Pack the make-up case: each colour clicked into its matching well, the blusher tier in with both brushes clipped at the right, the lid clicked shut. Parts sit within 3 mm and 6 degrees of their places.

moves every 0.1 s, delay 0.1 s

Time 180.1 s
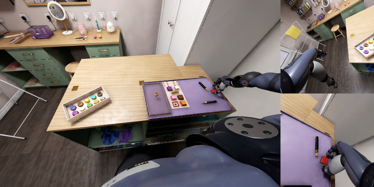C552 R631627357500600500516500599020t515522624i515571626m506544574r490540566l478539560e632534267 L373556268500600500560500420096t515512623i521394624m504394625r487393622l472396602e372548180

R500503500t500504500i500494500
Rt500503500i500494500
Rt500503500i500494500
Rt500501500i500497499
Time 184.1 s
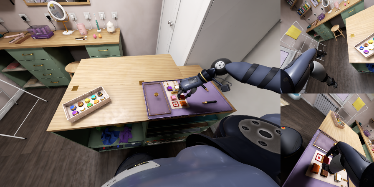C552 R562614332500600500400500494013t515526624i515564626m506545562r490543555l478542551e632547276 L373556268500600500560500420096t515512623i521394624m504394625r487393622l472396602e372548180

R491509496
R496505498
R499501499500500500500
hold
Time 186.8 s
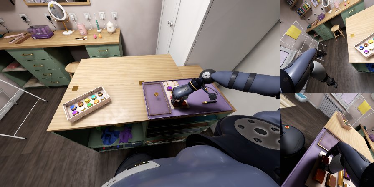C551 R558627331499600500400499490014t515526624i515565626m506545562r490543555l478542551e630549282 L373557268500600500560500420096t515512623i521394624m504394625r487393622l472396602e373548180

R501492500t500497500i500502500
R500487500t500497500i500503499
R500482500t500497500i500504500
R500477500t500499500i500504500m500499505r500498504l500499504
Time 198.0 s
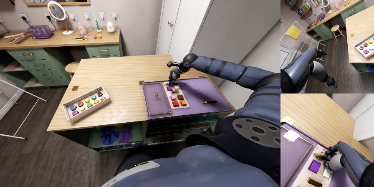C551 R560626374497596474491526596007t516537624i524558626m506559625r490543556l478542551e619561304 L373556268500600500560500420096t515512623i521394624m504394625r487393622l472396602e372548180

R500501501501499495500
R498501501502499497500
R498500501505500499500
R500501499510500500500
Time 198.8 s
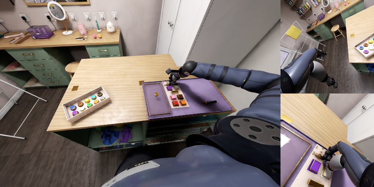C551 R560627374500600498492502600007t516537624i524558626m506559625r490543556l478542551e622559299 L373556268500600500560500420096t515512623i521394624m504394625r487393622l472396602e372548180

hold
hold
R500501500500500500500
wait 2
Rt502512496i499493498m499495498
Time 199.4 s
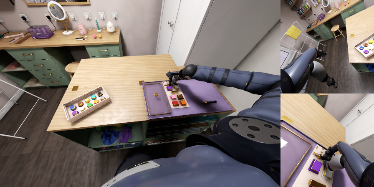C551 R560628374500600500492500600007t516536624i524558626m506559625r490543556l478542551e623559298 L373557268500600500560500420096t515512623i521394624m504394625r487393622l472396602e372548180

Rt501504499i500498499m500498499
Rt500499500i500501500m500501500
Rt500498500i500502500m500502500
Rt500497500i500503500m500503500
Rt500497500i500503500m500503500
Rm500502500
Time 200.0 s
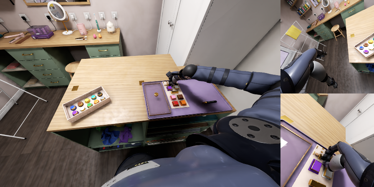C551 R560628373500600500492500600014t515534624i524562626m506562625r490543556l478542551e623559298 L373556268500600500560500420096t515512623i521394624m504394625r487393622l472396602e372548180

Rm500499500
R501499500t500498500m500499500
R501496500
R500492500t500498500r500499501l500499501
R500485500t500499500r500499504l500500502
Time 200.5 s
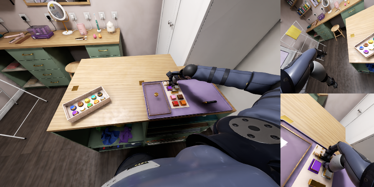C552 R560627373500600500492500600016t515531624i524563626m506562625r490543556l478542551e623559298 L373556268500600500560500420096t515512623i521394624m504394625r487393622l472396602e372548180

R503478498m500501500l501498505
R514475492r500497504l500499503
R525476484t500499500i500501500m500502500r500499505l501498505
R535481478
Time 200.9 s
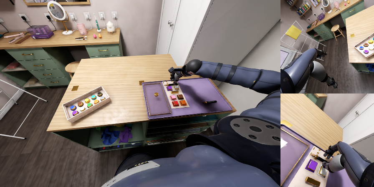C552 R565618371500600500492500600017t515530624i524563626m506563625r490540561l478540555e627553291 L373557268500600500560500420096t515512623i521394624m504394625r487393622l472396602e373548180

R541489474t500499500i500501500r500501503l501499503
R543496473r500500502e514476453
R543500474t500499500i500501500m500501500l500500501
R543500474r500500501
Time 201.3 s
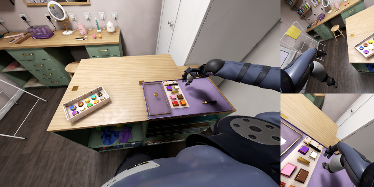C551 R582613360500600501492499600020t515529624i524564626m506564625r490540565l479539559e632542272 L373556268500600500560500420096t515512623i521394624m504394625r487393622l472396602e372548180

R544500473t500499500i499502500m500501500
R543500473t500499500
R543501473t500499500i500501500m500501500
R543502474499499500500t500499500e494479470
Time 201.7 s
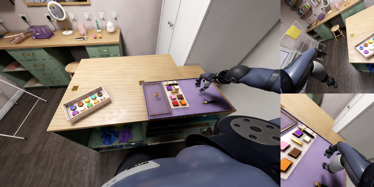C551 R599613350500600500492500600022t515528624i523566626m506565625r490540566l479539559e632534258 L373556268500600500560500420096t515512623i521394624m504394625r487393622l472396602e372548180

R542503475e494485473
R537506478
R530509481500500500500
R519510488
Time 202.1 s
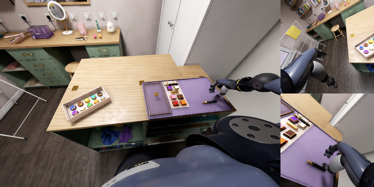C551 R616615339500600500491500600023t515528624i524566626m506566625r490540566l479539559e630527247 L373556268500600500560500420096t515512623i521394624m504394625r487393622l472396602e372548180

R509509494
R503506498
hold
hold
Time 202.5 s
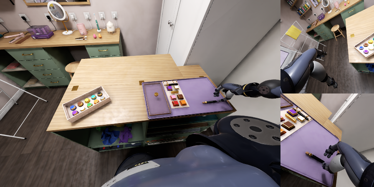C552 R622619335500600500491500600023t515528624i524566626m506566625r490540566l479539559e630528244 L373556268500600500560500420096t515512623i521394624m504394625r487393622l472396602e372548180

hold
R493501500500499500500
R487504500
R482508500500498500500
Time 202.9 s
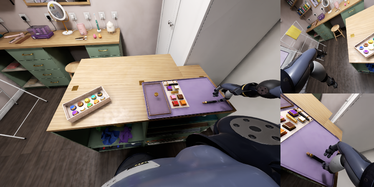C551 R619619335500600500490500600023t515528624i524566626m506566625r490540566l479539559e630527246 L373556268500600500560500420096t515512623i521394624m504394625r487393622l472396602e372548180

R481512501
R488514500500499500500
R496514500
R500512500
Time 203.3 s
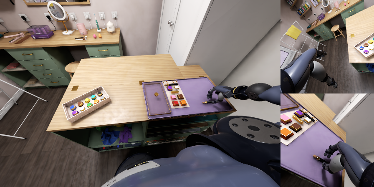C552 R614624335500600500489500599023t515528624i524566626m506566625r490540566l479539559e631528249 L373556268500600500560500420096t515512623i521394624m504394625r487393622l472396602e372548180

R500509500t500505500i500495500m500496500
R500506500i500494500
R500504500t500505500i500494500m500495500
Rt500505500i500493500m500495500
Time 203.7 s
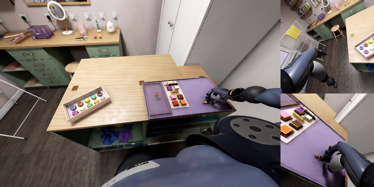C552 R614628335500600500489500599014t515532624i524560626m506562625r490540566l479539559e632531250 L373556268500600500560500420096t515512623i521394624m504394625r487393622l472396602e372548180

R501501500t500504500i500494500m500495500
Rt501500500i500495499m500495500
Rt500502499m500499500
R500501499t501509497i499495498m500498498r500500499l500500499
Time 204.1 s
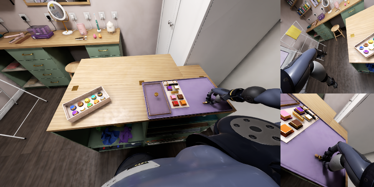C551 R614628335500600500489500599010t515532625i525556626m506558626r490540566l479539559e632531250 L373556268500600500560500420096t515512623i521394624m504394625r487393622l472396602e372548180

Rt501516495i498494498m500496498r500500497l501500497
Rt502518494i498492497m500494497
Ri498491497r500500497l501501497
Rr500500497
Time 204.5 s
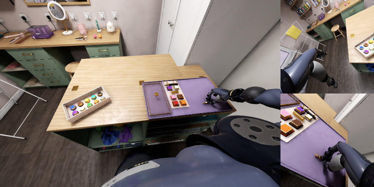C551 R614628335500600500489500599007t515535624i525556626m507558625r490540563l479539556e632531250 L373556268500600500560500420096t515512623i521394624m504394625r487393622l472396602e372548180

R500497501l500500498
R500492501r500500497l500500498
R499485500
R496479502r500501497l500501498
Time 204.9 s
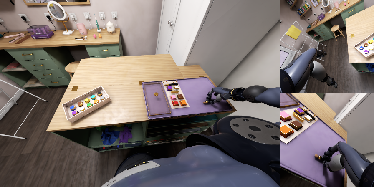C552 R614625335500600500489500599007t514535624i525556626m507558625r490540559l479540554e631528249 L373556268500600500560500420096t515512623i521394624m504394625r487393622l472396602e372548180

R488473509
R479472518
R471479526t503516495r499501499l500501499
R464487531e507519525
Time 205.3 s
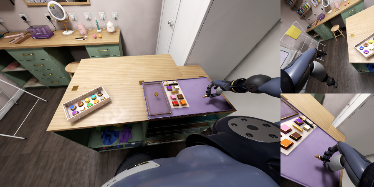C551 R606614343500600500489500599007t515535624i525556626m507558625r490541557l478541552e631528252 L373556268500600500560500420096t515512623i521394624m504394625r487393622l472396602e372548180

R462494533e507523532
R462498533m499493497r500501499l500500499e504524538
R461499532e501526541
R461499533
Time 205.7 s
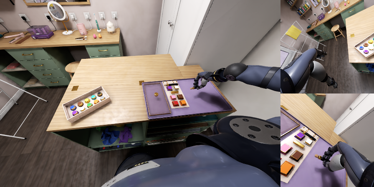C552 R589612357500600500489500599007t515535624i525556626m507558625r490542556l478542551e633539268 L373556268500600500560500420096t515512623i521394624m504394625r487393622l472396602e372548180

R461500533500501500500
R462501532
R462501532
R462502532
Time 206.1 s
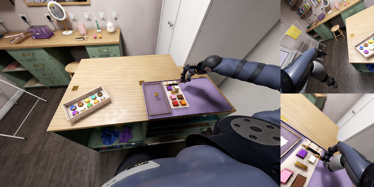C552 R572613371500600499490501599007t515535624i525556626m507558625r490542556l478542551e628551288 L373556268500600500560500420096t515512623i521394624m504394625r487393622l472396602e372548180

R466505528501500500500
R473509522
R484510513
R492509506
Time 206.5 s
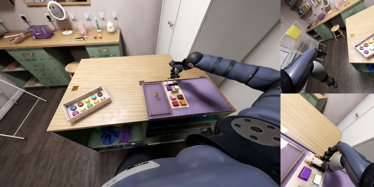C552 R561616380500600500489500599007t515535624i525556626m507558625r490542556l478542551e622558299 L373557268500600500560500420096t515512623i521394624m504394625r487393622l472396602e373548180

hold
hold
R500500500
hold
R500501500
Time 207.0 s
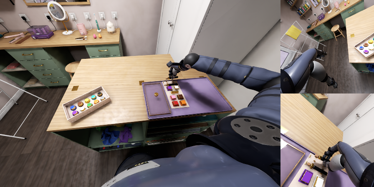C551 R559617382500600500490500599007t515535624i525556626m507558625r490542556l478542551e621560301 L373556268500600500560500420096t515512623i521394624m504394625r487393622l472396602e372548180

R498503501497502500500
R497507502493504501500
R498510502490505501500
R499513502489505501500
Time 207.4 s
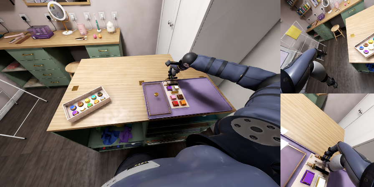C551 R559620382499600491494509599007t515535624i525556626m507558625r490542556l478542551e618562305 L373556268500600500560500420096t515512623i521394624m504394625r487393622l472396602e372548180

R500512503487503502500
R500510503486501502500
R500507502491500502500
R500506500
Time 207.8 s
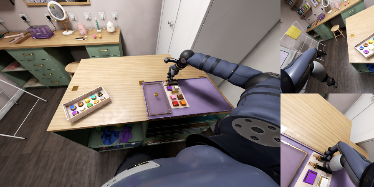C552 R558625382495596474496526596007t515535624i525556626m507558625r490542556l478542551e614565309 L373556268500600500560500420096t515512623i521394624m504394625r487393622l472396602e372548180

R502504499500500499500
R503502500501500497500
R501501500501499495500
R499501500501499495500
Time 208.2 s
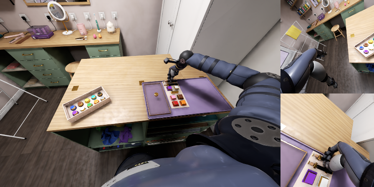C551 R559626382498597474497526597007t515535624i525556626m507558625r490542556l478542551e614565310 L373556268500600500560500420096t515512623i521394624m504394625r487393622l472396602e372548180

R498501502502500497500
R499501502504500499500
R500501499509500500500
R501501497514500501500
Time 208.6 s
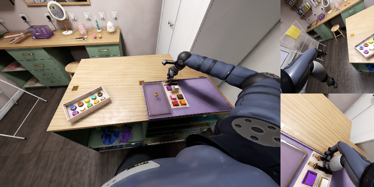C551 R559627383502598481497519598007t515535624i525556626m507558625r490542556l478542551e614565309 L373557268500600500560500420096t515512623i521394624m504394625r487393622l472396602e373548180

R501502496515500502500t504516495m499494497
R500503496513500502500
R500503497508500501500
hold
